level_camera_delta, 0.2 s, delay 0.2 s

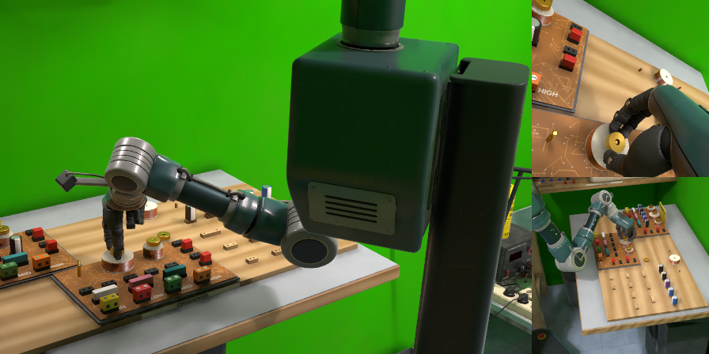R -241 646 1293, 0 100 0, -29 0 96, 22, tips 16 27 124, 24 63 125, 6 64 126, -10 43 56, -22 42 51. Base. Camera 705, 2 36 93, 100 -4 0

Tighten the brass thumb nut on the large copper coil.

R501500501500408500515t500493500i500508500m500509500r500497505l501497504 B500500500
